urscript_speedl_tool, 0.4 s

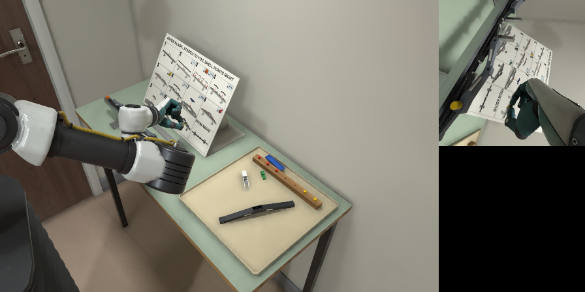R -119 774 944, 81 56 16, -22 3 98, 0, tips 18 35 106, 19 54 108, 6 43 72, -10 40 64, -20 37 59. Base. Camera 916, 0 68 73, 100 0 0

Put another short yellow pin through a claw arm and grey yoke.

speedl(in_tool([0.000, 0.000, 0.002, 0.00, 0.00, 0.00]), a=5)
rq_move(255)
set_thumb([0.000, 0.000, 0.000])
set_index([0.000, 0.000, 0.000])
set_middle([0.000, 0.000, 0.000])
set_ring([0.000, 0.000, 0.000])
set_little([0.000, 0.000, 0.000])
set_base([-0.029, 0.022, 0.162])
